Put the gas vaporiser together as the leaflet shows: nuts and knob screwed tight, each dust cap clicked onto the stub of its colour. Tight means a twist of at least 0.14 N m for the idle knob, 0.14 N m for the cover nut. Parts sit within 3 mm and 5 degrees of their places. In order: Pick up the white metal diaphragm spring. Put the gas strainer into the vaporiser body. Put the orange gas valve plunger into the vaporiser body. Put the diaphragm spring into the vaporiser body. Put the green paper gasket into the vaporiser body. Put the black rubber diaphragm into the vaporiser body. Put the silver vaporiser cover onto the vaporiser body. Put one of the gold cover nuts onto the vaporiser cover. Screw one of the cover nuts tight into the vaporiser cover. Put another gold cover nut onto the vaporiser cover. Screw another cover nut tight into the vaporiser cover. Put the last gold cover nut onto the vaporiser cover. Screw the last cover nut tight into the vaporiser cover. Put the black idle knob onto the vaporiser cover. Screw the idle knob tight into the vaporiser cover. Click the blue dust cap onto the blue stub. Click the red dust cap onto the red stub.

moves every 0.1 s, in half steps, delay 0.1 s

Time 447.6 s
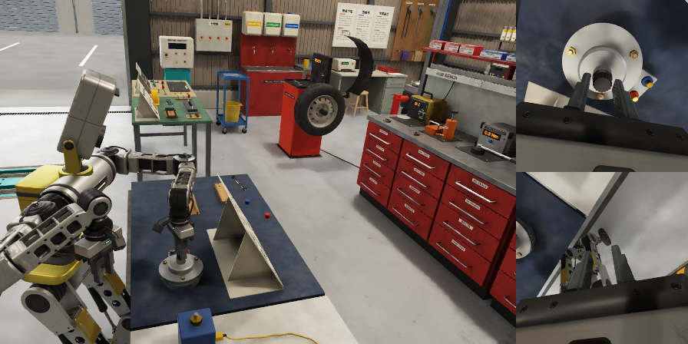C524 R410665440500600500461500408029e362641396 L446695506500600500435501576034e437644577

L500500500500392500500
L500500500500392500500
L500500500500392500500e500500500
L499500498498392501500
L500502500498392501500e500496500
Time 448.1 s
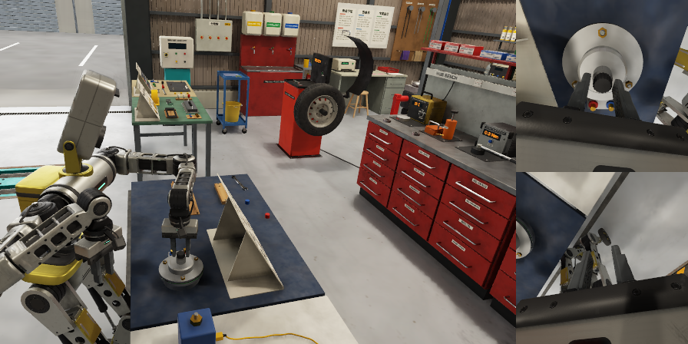C524 R410665440500600500461500408029e362641396 L446695506501600500401501486034e437644577

L500502500501392502500
L500500500501392502500
L498500501500392500500
L499500503500392500500e500498504
L500500500500392500500
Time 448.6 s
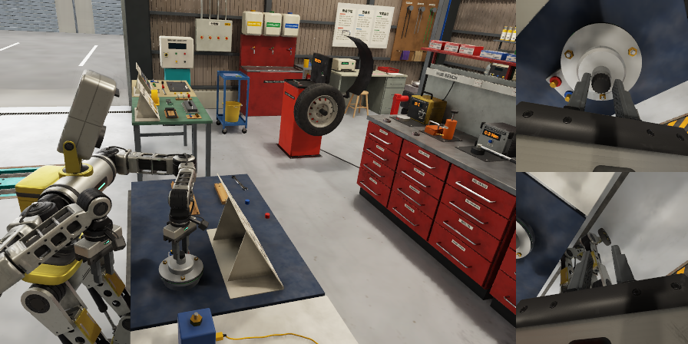C524 R410665440500600500461500408029e362641396 L446695506500600500459500409034e437644577

L500500500500392500500
L500500500500400500500
L500500500500436500500e500496500
L500500500500476500500
hold
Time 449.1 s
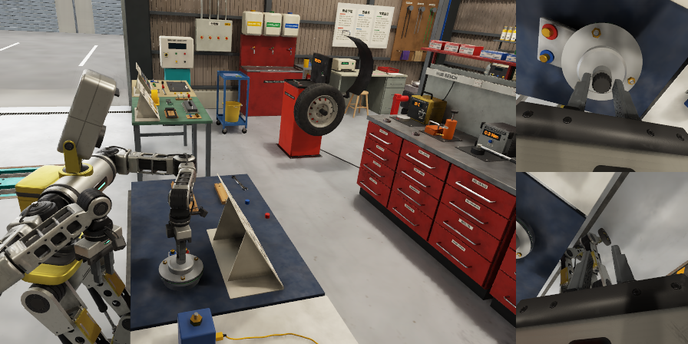C524 R410665440500600500461500408029e362641396 L446695506500600500543500410034e437644577

L500500500500500500485
hold
hold
hold
L500500500500508500500
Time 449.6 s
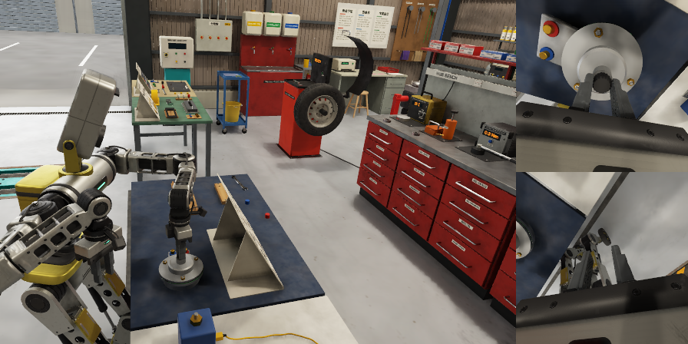C524 R410665440500600500461500408029e362641396 L446695506500600500545500411027e437643577

L502500499500546500500
L502500499500586500500
L502500499500604500500
L500500500500608500500e499496503
L500500500500608500500
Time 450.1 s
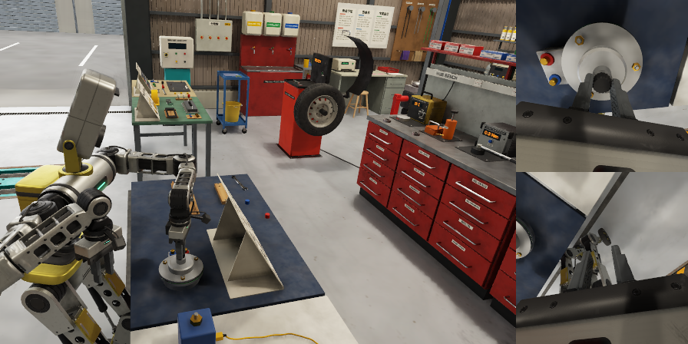C524 R409665440500600500461500408029e362641396 L446695506500600500484500401027e437644577

L500500500500608500500
L500500500500608500500
L500498500500608500500
L500498500500608500500e500498500
L500498500500608500500
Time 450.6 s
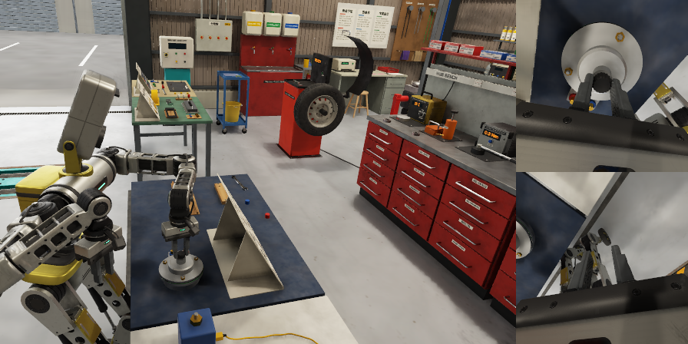C524 R410665440500600500461500408029e362641396 L446695506500600500408500460027e437644577

L500498500500608500500
L500498500500608500500e499496503
L500498500500608500500
L500498500500608500500
L500498500500608500500
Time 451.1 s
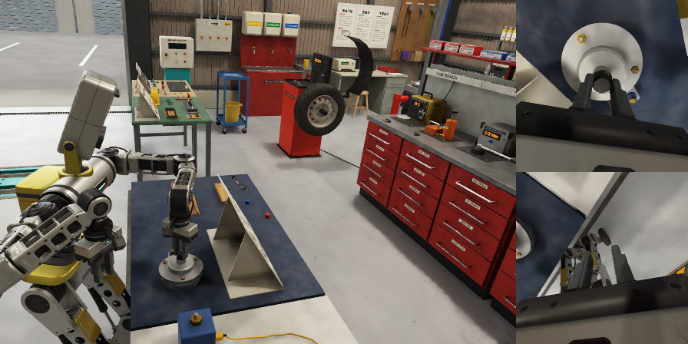C524 R410665440500600500461500408029e362641396 L446695506500600500417500556027e437644577

L500500500500608500500e500496500
L500500500500608500500
L499500498500608500500
L499500498500608500500
L499500498500608500500
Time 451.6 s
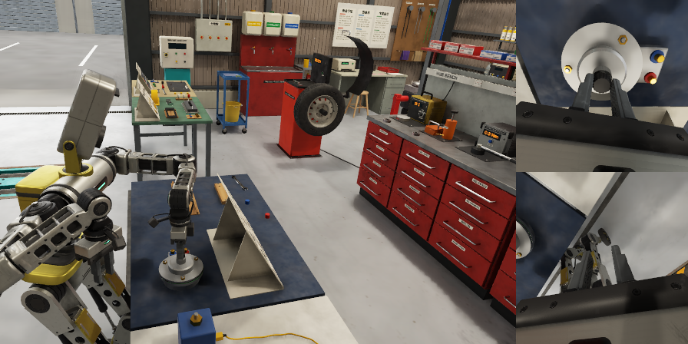C524 R410665440500600500461500408029e362641396 L446695506500600500502500600027e437644577

L499500498500610500500e499498498
L499500498500602500500
L499500498500564500500
hold
L499500498500504500500
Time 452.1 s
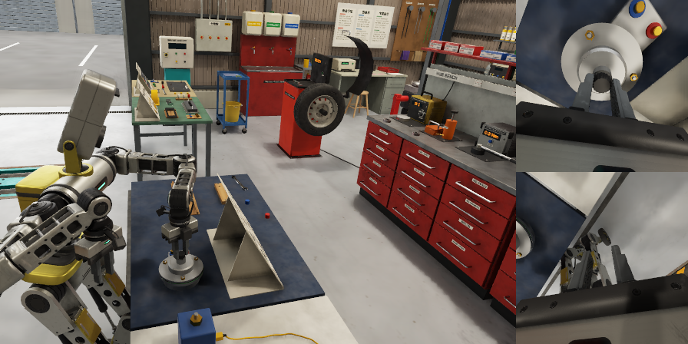C524 R410665440500600500461500408029e362641396 L446696506500600500572500569027e437645577

hold
hold
L499500498500500500515
L499500498500500500508
hold
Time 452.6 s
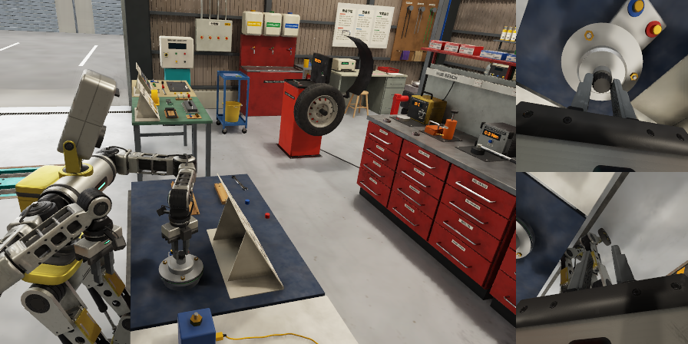C524 R410665440500600500461500408029e362641396 L446695506500600500573500568041e437645577

hold
L501500502500492500500
L500500500500454500500
L500500500500414500500e499496498
L500500500500396500500
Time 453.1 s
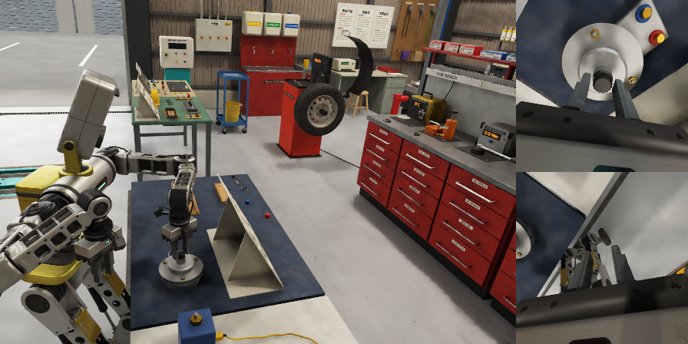C524 R410665440500600500461500408029e362641396 L446695505500600500556500583035e437645577

L500500500500392500500
L500500500500392500500e500500500
L500500500500392500500
L500500500500392500500
L500500500500392500500e499498498
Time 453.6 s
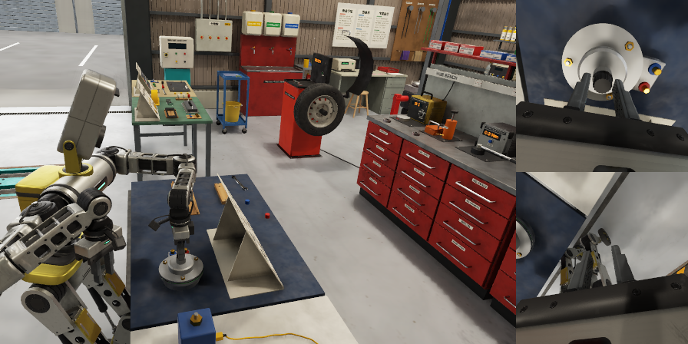C524 R410665440500600500461500408029e362641396 L446695505500600500460500592035e437644577

L501500502500392500500
L501498502500392500500
L500500500500392500500e499496503
L500500500500392500500
L500500500500392500500
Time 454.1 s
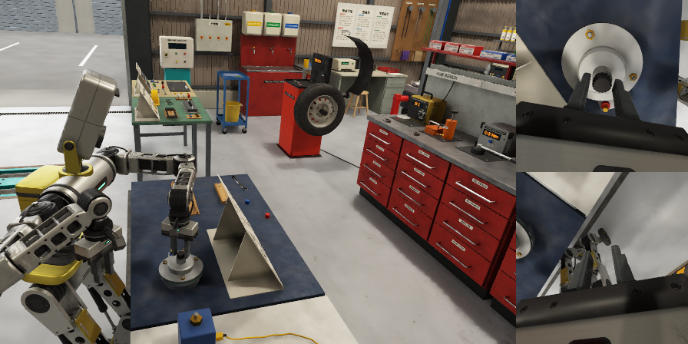C524 R410665440500600500461500408029e362641396 L446695506501600500401501516035e437644577

L500500500500392500500
L499500498500392500500e499496503
L499500498498392501500
L500500500500392500500
L500500500500392500500
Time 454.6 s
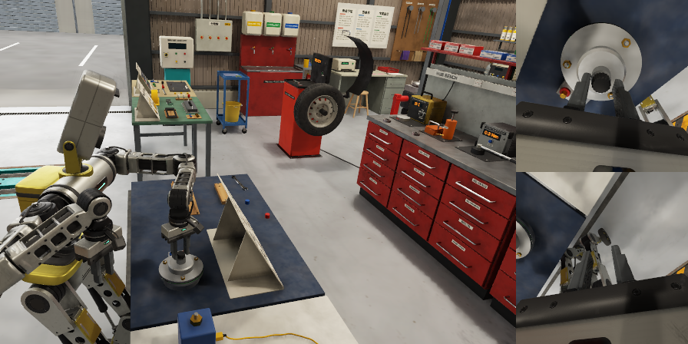C524 R410665440500600500461500408029e362641396 L446695505500600500434500425035e437644577

L500498500500392500500e500498500
L500498500500392500500
L501500502500392500500e500496500
L500502500498400501500
L503500501498436501500
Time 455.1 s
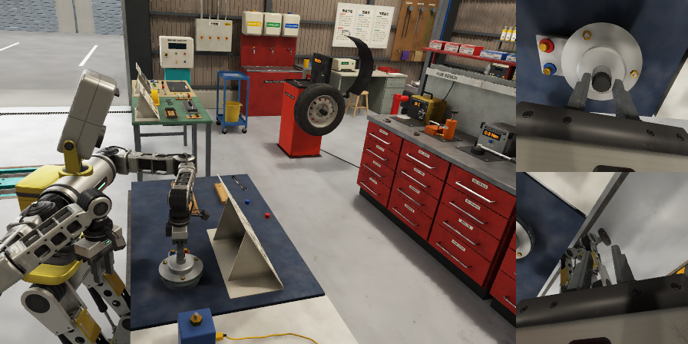C524 R410665440500600500461500408029e362641396 L446695506500600501527501404035e437644577

L500500500500476500500
L500500500
L500500500500500500485
hold
hold
